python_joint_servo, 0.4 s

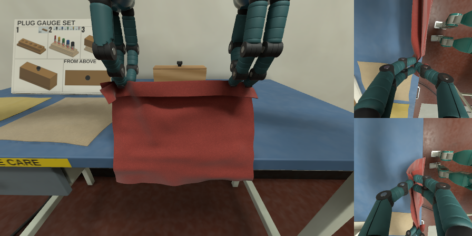R joints 94 52 -63 110 95 -96 -101, 420 -99 998, 0 0 -100, -100 1 0, 0, tips 0 -8 146, 12 9 147, -12 7 147. L joints 97 50 -67 108 95 -96 80, 425 87 996, 1 3 -100, -100 -1 -2, 0, tips 0 11 144, 12 -2 146, -12 -1 146. Torso joints 467. Base. Head 0 29. Camera 198 0 1043, 88 0 -48, 0 -100 0
right.servo_j([1.633, 0.911, -1.100, 1.923, 1.654, -1.682, -1.767])
right.gripper.move(0.000)
right.move_thumb(0.000, -0.008, 0.146)
right.move_index(0.012, 0.009, 0.147)
right.move_middle(-0.012, 0.007, 0.147)
left.servo_j([1.690, 0.869, -1.168, 1.890, 1.650, -1.668, 1.399])
left.gripper.move(0.000)
left.move_thumb(0.000, 0.011, 0.144)
left.move_index(0.012, -0.002, 0.146)
left.move_middle(-0.012, -0.001, 0.146)
torso.move(0.467)
base.move(0.000, 0.000, 0.000)
head.move(0.001, 0.499)

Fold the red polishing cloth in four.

right.servo_j([1.629, 0.859, -1.148, 1.739, 1.599, -1.647, -1.909])
right.move_thumb(0.000, 0.015, 0.133)
right.move_index(0.012, -0.008, 0.139)
right.move_middle(-0.012, -0.010, 0.138)
left.servo_j([1.671, 0.814, -1.197, 1.707, 1.593, -1.645, 1.250])
left.move_thumb(0.000, -0.007, 0.135)
left.move_index(0.012, 0.012, 0.139)
left.move_middle(-0.012, 0.014, 0.138)
head.move(0.002, 0.498)
